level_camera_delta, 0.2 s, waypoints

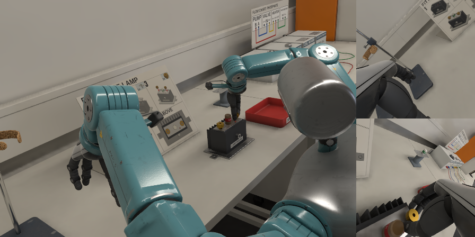R 155 496 1175, 0 100 0, 23 0 97, 25, tips 15 27 124, 24 67 125, 6 66 125. L -187 371 569, 0 100 0, 75 0 -66, 96, tips 15 12 123, 21 -106 124, 4 -106 125. Base. Camera 603, -4 39 92, 99 10 0

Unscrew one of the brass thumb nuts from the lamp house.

R501500500499451500492t500504500i500495500m500495500 L500500500
